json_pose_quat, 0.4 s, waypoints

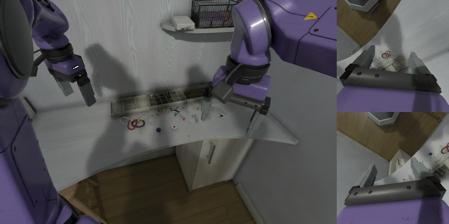R 421 52 329, 0 0 -100, 0 100 0, 94. L 338 480 300, 0 0 -100, 0 100 0, 94. Camera 123 41 602, 64 36 -68, 49 -87 0
{"right": {"position": [0.421, 0.052, 0.329], "rotation": [0.000, 0.000, -1.000, 0.000], "gripper": 0.094}, "left": {"position": [0.338, 0.480, 0.300], "rotation": [0.000, 0.000, 1.000, 0.000], "gripper": 0.094}}

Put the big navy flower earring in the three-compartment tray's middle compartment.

{"left": {"position": [0.347, 0.473, 0.291], "rotation": [0.006, -0.009, 1.000, -0.002], "gripper": 0.040}}
